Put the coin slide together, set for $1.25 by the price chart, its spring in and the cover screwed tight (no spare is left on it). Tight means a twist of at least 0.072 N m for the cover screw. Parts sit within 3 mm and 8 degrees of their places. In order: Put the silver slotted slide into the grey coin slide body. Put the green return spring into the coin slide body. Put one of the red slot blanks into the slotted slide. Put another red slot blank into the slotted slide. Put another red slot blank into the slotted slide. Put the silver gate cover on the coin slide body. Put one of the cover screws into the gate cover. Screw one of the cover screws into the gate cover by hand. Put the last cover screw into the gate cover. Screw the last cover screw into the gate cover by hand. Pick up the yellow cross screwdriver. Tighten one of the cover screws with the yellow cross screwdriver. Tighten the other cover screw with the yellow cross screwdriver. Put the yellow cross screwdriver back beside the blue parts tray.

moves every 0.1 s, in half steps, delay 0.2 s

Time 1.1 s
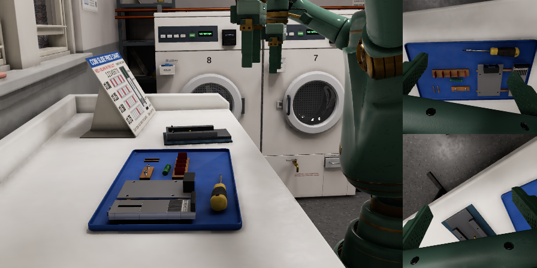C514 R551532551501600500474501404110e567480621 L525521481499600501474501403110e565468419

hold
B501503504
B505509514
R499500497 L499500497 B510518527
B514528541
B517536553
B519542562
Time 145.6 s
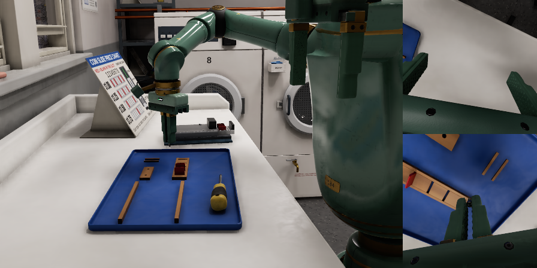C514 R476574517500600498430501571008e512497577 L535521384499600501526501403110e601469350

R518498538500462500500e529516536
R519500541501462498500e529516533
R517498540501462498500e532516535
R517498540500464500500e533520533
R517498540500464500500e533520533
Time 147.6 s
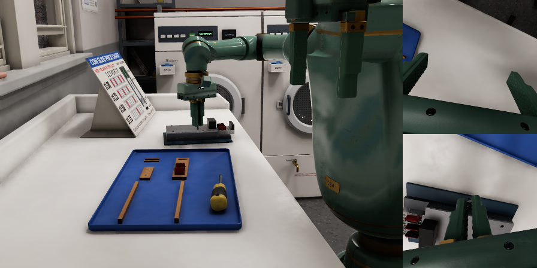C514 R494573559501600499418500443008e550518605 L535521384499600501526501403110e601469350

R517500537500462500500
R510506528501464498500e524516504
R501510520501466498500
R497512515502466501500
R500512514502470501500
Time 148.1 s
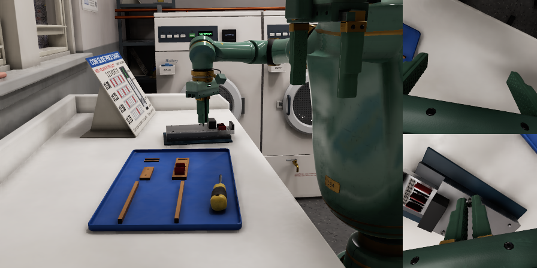C514 R498573567501600499439500420008e560522607 L535521384499600501526501403110e601469350

R501508510500482500500
R500502504500492500500
hold
hold
R501502498
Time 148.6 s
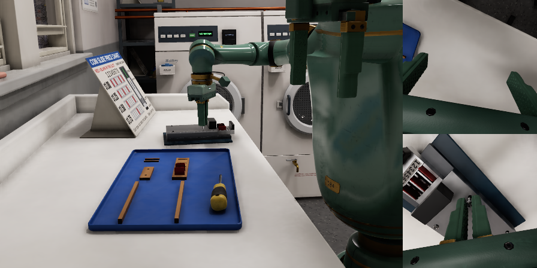C514 R498576571502600500460501408008e561523607 L535521384499600501526501403110e601469350

R501504498
R501506498
R500508500
R500508500
R502508501
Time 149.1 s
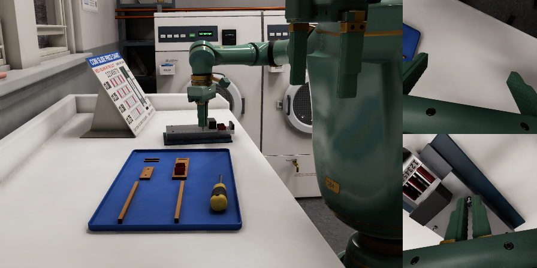C514 R498577570501600500460501408008e561523607 L535521384499600501526501403110e601469350

R502508501
R500506500
R500506500
hold
R503502499
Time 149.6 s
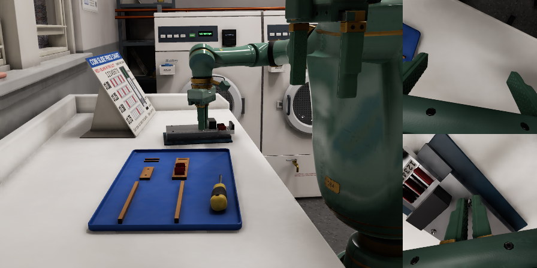C514 R498579571501600500460501408008e561523607 L535521384499600501526501403110e601469350

R501500498
hold
hold
R501502498
R501504498500506500500
R501504498500540500500
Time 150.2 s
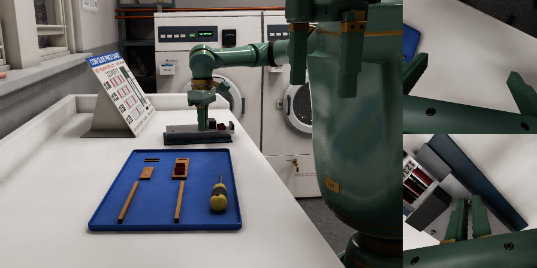C514 R498580571501600500460501408008e561523607 L535521384499600501526501403110e601469350

R501504498498578499500
R501504498498598499500
R501504498500602500500
R501504498500604500500e501510498
R501504498500604500500
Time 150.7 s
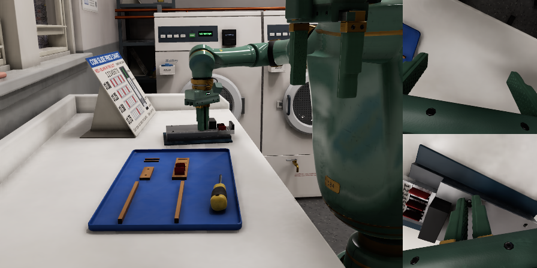C514 R498580571501600500424501435008e561523607 L535521384499600501526501403110e601469350

R501502498498602499500
R501502498497602501500
R501502498499602502500
R501502498500602500500
R501502498500602500500
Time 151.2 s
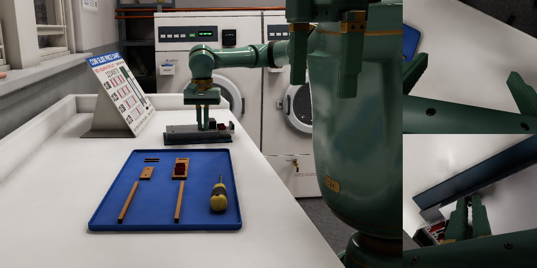C514 R498580571501600499402501521008e561524607 L535521384499600501526501403110e601469350

R501502498500604500500
R501502498500604500500
R501502498500602500500
R501502498499602502500
R501502498499602502500
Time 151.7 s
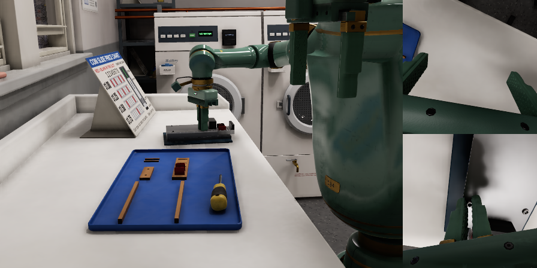C514 R499580571499600499457500591008e561524607 L535521384499600501526501403110e601469350

R501502498498602499500e499492502
R501502498498604499500
R501502498500604500500
R501502498500602500500
R501502498500602500500
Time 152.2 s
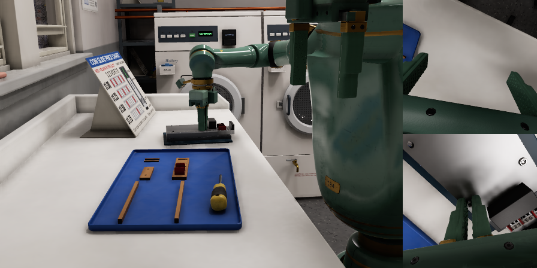C514 R499580571499600500546501589008e561524607 L535521384499600501526501403110e601469350

R501502498500602500500
R501502498498602499500
R501502498498604499500
R501502498500604500500
R501502498500602500500
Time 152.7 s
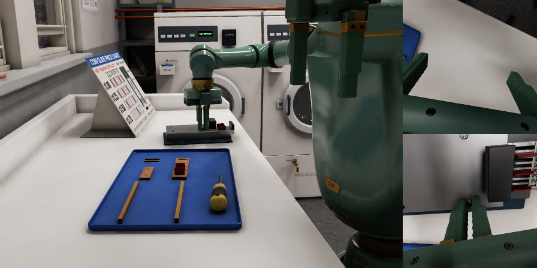C514 R499580571499600501598501518008e561524607 L535521384499600500526501403110e601469350

R501502498500602500500
R501502498497602501500
R501502498499602502500
R501502498500596500500
R501502498498562499500
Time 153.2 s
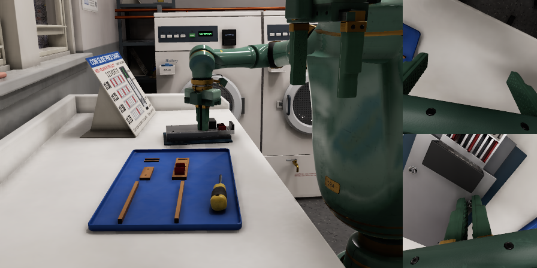C514 R498580570500600502580501440008e561524607 L535521384499600500526501403110e601469350

R501502498498526499500
hold
hold
R501498498
R501494498
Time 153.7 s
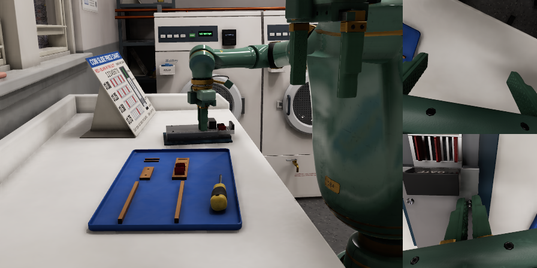C514 R498580570501600502536501407008e561525607 L535521384499600501526501403110e601469350

hold
hold
R501496498500500500506
hold
hold
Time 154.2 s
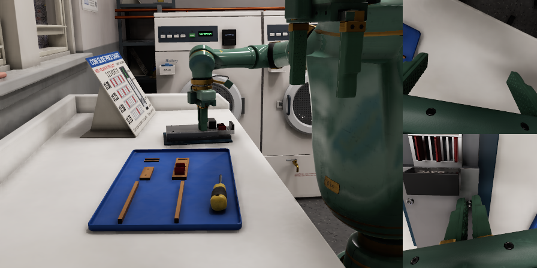C514 R498580570501600501536501407009e561525607 L535521384499600500526501403110e601469350

hold
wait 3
R502500501500456500500
R500500500500412500500e500496500
R500500500500392500500
R500498500500392500500
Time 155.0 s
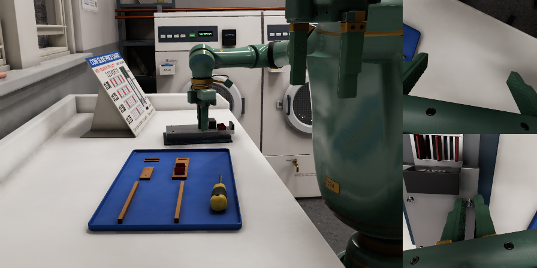C514 R498579570501600501546501411014e561524607 L535521384499600501526501403110e601469350

R500500500500390500500
R500500500500390500500e502496501
R500498500500390500500
R500498500500392500500
R501500498500392500500
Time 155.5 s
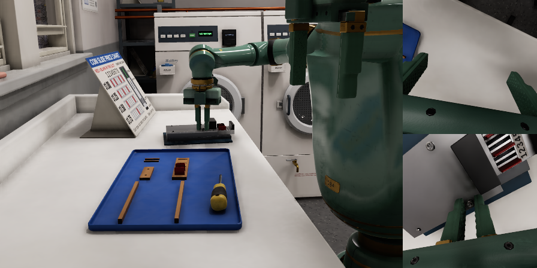C514 R499580570500600502599501489014e561522607 L535521384499600501526501403110e601469350

R502500501500392500500e503500499
R502498501500392500500
R502498501500392500500
R501500498500390500500
R501500498500392500500
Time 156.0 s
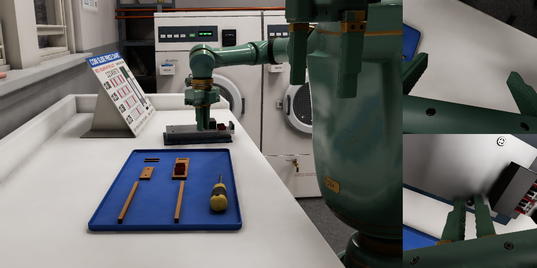C514 R499579571499600500565501576014e561521607 L535521384499600501526501403110e601469350

R500500500500392500500e501498498
R502500501500392500500
R502498501500390500500
R502500501498392499500
R500500500498392499500e498498499
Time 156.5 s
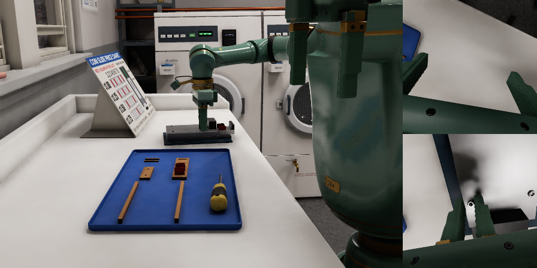C514 R499579571499600499472500596014e561519607 L535521384499600501526501403110e601469350

R500500500500392500500
R500498500500390500500
R500498500500392500500
R500498500500392500500e499498502
R501500498500392500500
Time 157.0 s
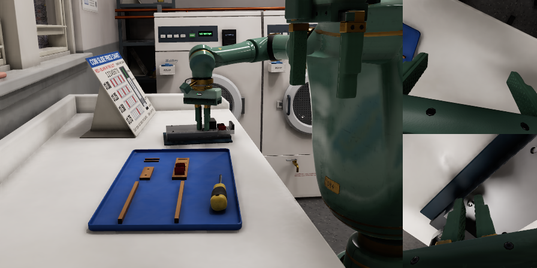C514 R498580571501600499405501530014e560517607 L535521384499600501526501403110e601469350

R500500500500390500500
R502498501500390500500
R500498500500392500500e500500500 Le500498500
R500500500500400500500
R500500500500434500500
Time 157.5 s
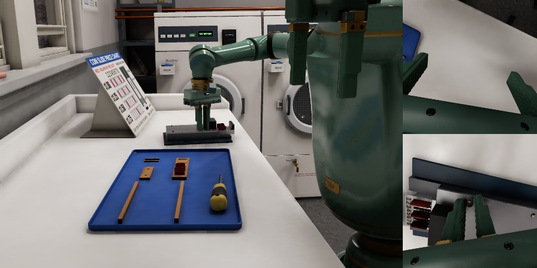C514 R498579571501600500422501437014e560516607 L535521384499600501526501403110e601469350

hold
hold
R500498500
R500498500500500500497
R499500502
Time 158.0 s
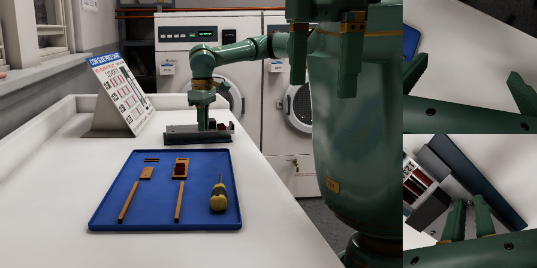C514 R498580570501600500460501408014e560516608 L535521384499600501526501403110e601469350

R501500503500500500497
hold
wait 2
R500500500500500500497
hold
hold
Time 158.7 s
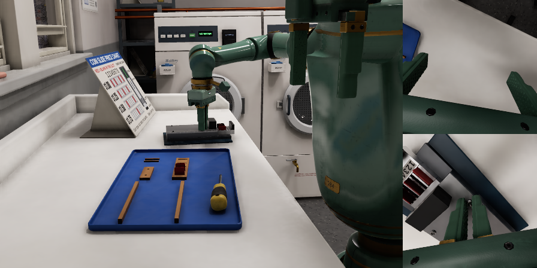C514 R498580571501600500460501408008e560516607 L535521384499600501526501403110e601469350

R500500500500540500500
R500500500500582500500
R500500500500600500500
R500500500500602500500e503510499 Le501500498
R500500500500602500500
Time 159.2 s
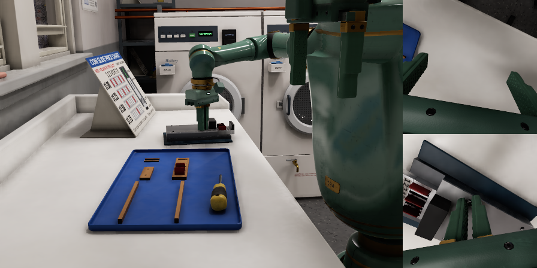C514 R498580571502600500430501429008e560516607 L535521384499600501526501403110e601469350

R500500500500602500500
R500500500500600500500
R500500500500600500500
R500500500502602501500e502506501
R500500500502602501500
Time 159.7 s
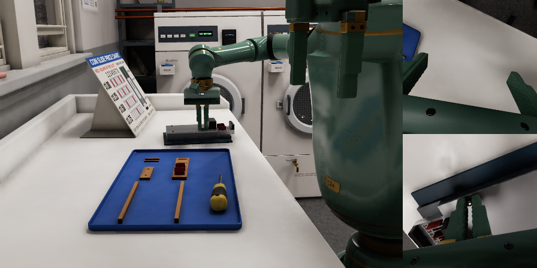C514 R498580571501600499401501512008e560517607 L535521384499600501526501403110e601469350

R500500500500602500500
R500500500499602502500
R500500500499600502500e503510499 Le500498500
R500500500500600500500
R500500500500602500500
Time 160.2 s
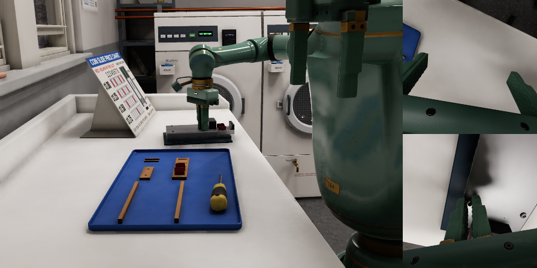C514 R499580571499600498450501586008e561518608 L535521384499600501526501403110e601469350

R500500500500602500500
R500500500500600500500e500508500 Le500498500
R500498500500602500500
R500498500500602500500
R500498500500602500500
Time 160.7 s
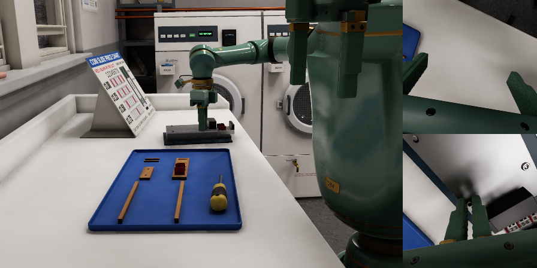C514 R499580571499600499537501593008e561520607 L535521384499600501526501403110e601469350

R500498500500600500500e499508497
R500498500500600500500
R500498500500602500500
R500498500501602498500e498508499
R500498500500600500500
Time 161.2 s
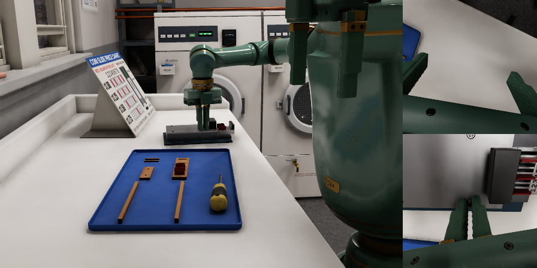C514 R499580571499600501596501527008e561521607 L535521384499600500526501403110e601469350

R500498500500602500500
R500498500500602500500
R500498500500602500500e499512497
R500498500500602500500
R500498500500594500500
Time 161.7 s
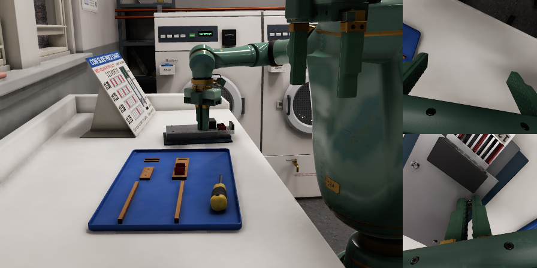C514 R498580570500600501580501440008e561523607 L535521384499600501526501403110e601469350

R500498500500560500500
R500498500500524500500
hold
hold
hold
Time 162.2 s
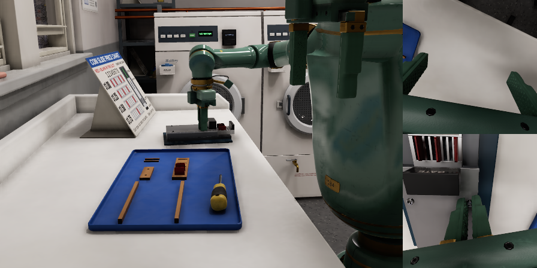C514 R498580570501600501536501407008e561524607 L535521384499600501526501403110e601469350

hold
R500496500
hold
hold
R500496500500500500506
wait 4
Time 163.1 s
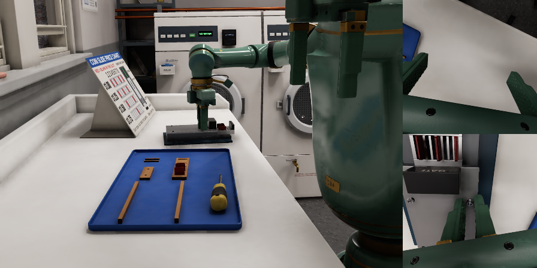C514 R498579570501600501536501407014e561524607 L535521384499600501526501403110e601469350

hold
hold
hold
R502500501
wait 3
R500500500500456500500
R500500500500412500500e502498501
R501500498500392500500
R501498498499392502500
R502500501500392500500
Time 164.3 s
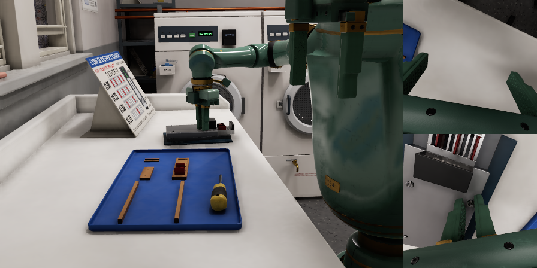C514 R498579570501600501570501428014e561524607 L535521384499600501526501403110e601469350

R500500500500392500500e502498501
R500500500500392500500
R500498500500392500500
R502498501500390500500
R500498500500390500500
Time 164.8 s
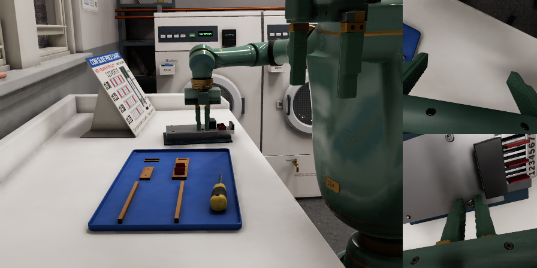C514 R499580571499600501598501518014e561522607 L535521384499600501526501403110e601469350

R500500500500392500500e500496500
R500500500500392500500
R502500501499392502500
R502500501499392502500
R502498501500390500500e501498498
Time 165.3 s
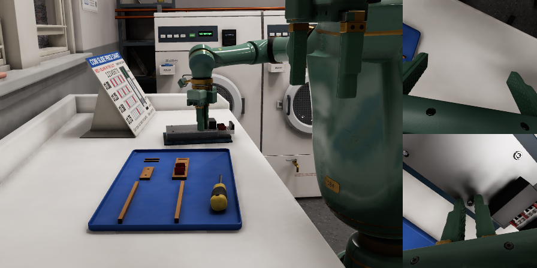C514 R499580571499600500540501592014e561520607 L535521384499600501526501403110e601469350

R500498500500390500500
R500500500500392500500
R501500498500392500500
R501498498500392500500e499498502
R500498500500392500500
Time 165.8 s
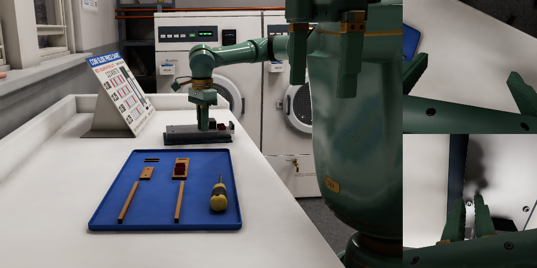C514 R499580572500600499445501584014e561518607 L535521384499600501526501403110e601469350

R499498502500392500500
R502500501500392500500
R503500499500392500500e500500500 Le500498500
R500500500500390500500
R500500500500390500500
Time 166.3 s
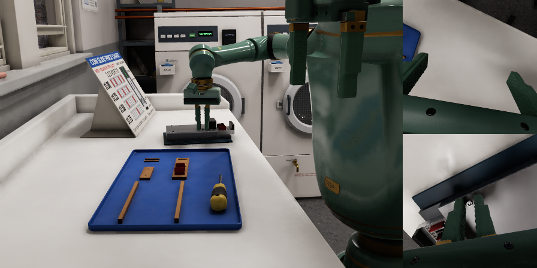C514 R498580571501600499400501502014e560517607 L535521384499600501526501403110e601469350

R502500501500392500500
R500498500500392500500
R500498500500398500500e497498501
R500500500500434500500
hold
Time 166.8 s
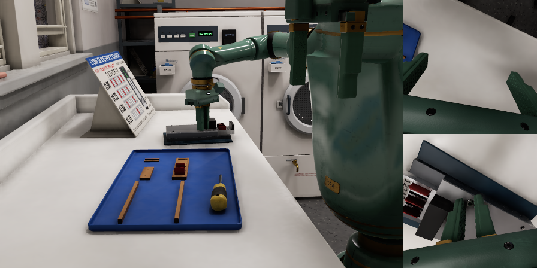C514 R498579571501600500443501418014e560516608 L535521384499600501526501403110e601469350

hold
hold
R501498498500500500497
R501500498
R503500499500500500497
R502500501
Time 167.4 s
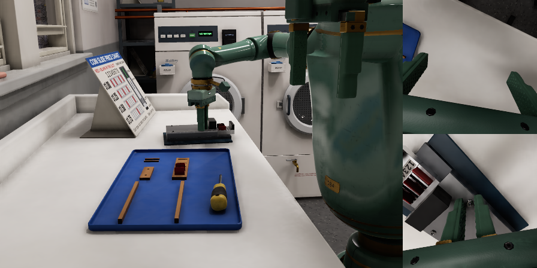C514 R498580571501600500460501408014e560516608 L535521384499600501526501403110e601469350

R500500500500500500497
hold
hold
hold
R500500500500542500500
R500500500500582500500
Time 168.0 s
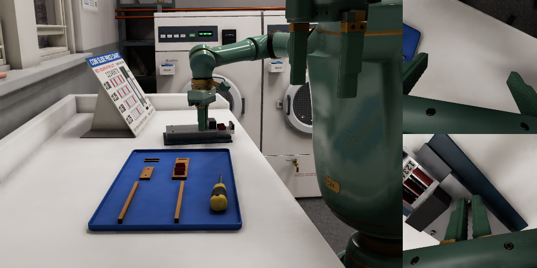C514 R498580571501600500460501408008e560516608 L535521384499600501526501403110e601469350

R500500500500600500500e500508500
R500500500500602500500
R500500500500602500500
R502500501500602500500
R502500501500600500500
